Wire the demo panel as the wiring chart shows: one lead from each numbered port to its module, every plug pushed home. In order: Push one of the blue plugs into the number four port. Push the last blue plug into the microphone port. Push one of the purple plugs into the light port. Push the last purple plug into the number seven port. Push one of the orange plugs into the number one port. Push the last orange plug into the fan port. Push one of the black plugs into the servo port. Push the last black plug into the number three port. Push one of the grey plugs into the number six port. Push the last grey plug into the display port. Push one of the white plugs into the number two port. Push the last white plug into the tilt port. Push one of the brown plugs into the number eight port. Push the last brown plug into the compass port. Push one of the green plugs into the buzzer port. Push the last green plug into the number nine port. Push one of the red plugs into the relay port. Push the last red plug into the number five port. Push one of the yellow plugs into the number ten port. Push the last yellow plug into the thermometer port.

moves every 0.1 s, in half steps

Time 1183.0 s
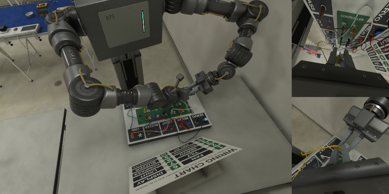C556 R542664370553558562584475452011e448596315 L544670369424564491512500401022e620603431

L508492501
L523484501
L546474498
R492500499499502502500 L570462491
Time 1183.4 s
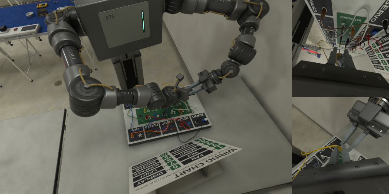C556 R542664370553558562584475452011e448596315 L549667369424564490512500401022e621600433

R478500500500506504500 L595456483
R455502500500512506500 L612456477
R430504498501516509500 L621462470
R405504497502522511500 L620468467e497460458
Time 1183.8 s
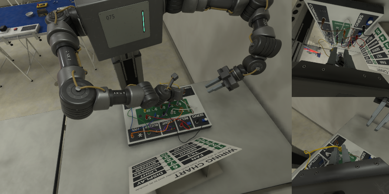C556 R534664370555561558581478446011e440596311 L572658365424564490512500401022e621593433

R387506497503526514500 L608478471
R374506498502530516500e396494475 L587484476
R371508499502530516500e394494480 L560492485
R373512500505530515500e393500488 L533496492
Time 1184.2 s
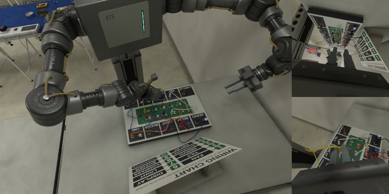C556 R508665369559566546569487429011e419595306 L590654360423563490512500401022e620587423

R376514499505530515500e394502495 L514500497
R378520500505530515500 L503500499
R385526498503528514500
R401532500504524512500
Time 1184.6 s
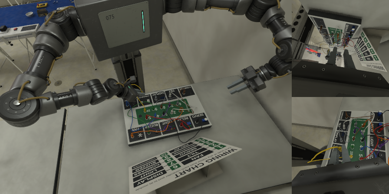C556 R483669369561571535553496415011e395597306 L592654359424564491512500401022e619586421

R423536500503518510500
R446534500502512507500
R470528499
R487520499
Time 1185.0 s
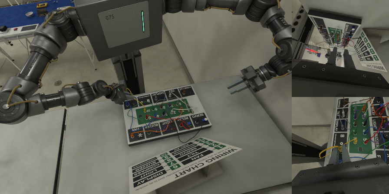C556 R471676369561573530545500411011e382604310 L592654359424564491512500401022e619586421

R496510500500502500500e497502501
Re503496499
hold
hold
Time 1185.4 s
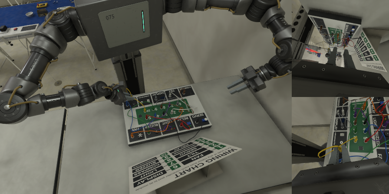C556 R470677369561573530544500410011e381604310 L592654359424564491512500401022e619586421

R514502508
R533506515
R551512522
R558518527503500499500
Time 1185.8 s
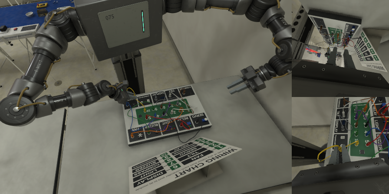C556 R476679372561573530544500410011e390607309 L592654359424564491512500401022e619586421

R545532522
R523544513
R507550505
R500550500
